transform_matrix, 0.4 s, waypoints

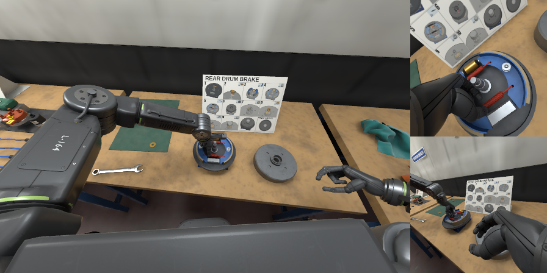R 233 -372 221, -5 76 -64, 100 7 0, 19, tips 12 23 104, 20 55 105, 6 55 105, -8 33 56, -18 33 50. L 435 -41 81, -45 -4 -89, -89 14 44, 7, tips 12 -25 104, 13 -53 105, 5 -36 62, -8 -34 54, -18 -33 50. Base. Head -3 54. Camera 125 -6 643, 58 -3 -81, -5 -100 0
right matrix: -0.040 0.998 -0.054 0.233 0.641 0.067 0.765 -0.372 0.767 -0.003 -0.642 0.221; gripper: 0.019; thumb: 0.012 0.023 0.104; index: 0.020 0.055 0.105; middle: 0.006 0.055 0.105; ring: -0.008 0.033 0.056; little: -0.018 0.033 0.050
left matrix: -0.104 -0.888 -0.449 0.435 -0.989 0.139 -0.045 -0.041 0.102 0.439 -0.893 0.081; gripper: 0.007; thumb: 0.012 -0.025 0.104; index: 0.013 -0.053 0.105; middle: 0.005 -0.036 0.062; ring: -0.008 -0.034 0.054; little: -0.018 -0.033 0.050
base: 0.000 0.000 0.000
head: -0.051 0.950

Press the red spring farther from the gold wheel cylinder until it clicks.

right matrix: -0.041 0.998 -0.053 0.233 0.640 0.067 0.765 -0.372 0.767 -0.002 -0.642 0.221; gripper: 0.020; thumb: 0.012 0.022 0.104; index: 0.019 0.054 0.105; ring: -0.009 0.034 0.056
left matrix: -0.108 -0.879 -0.465 0.430 -0.990 0.139 -0.032 -0.040 0.093 0.457 -0.885 0.070; gripper: 0.008; thumb: 0.013 -0.025 0.104; index: 0.013 -0.054 0.106; ring: -0.008 -0.033 0.055; little: -0.018 -0.033 0.049
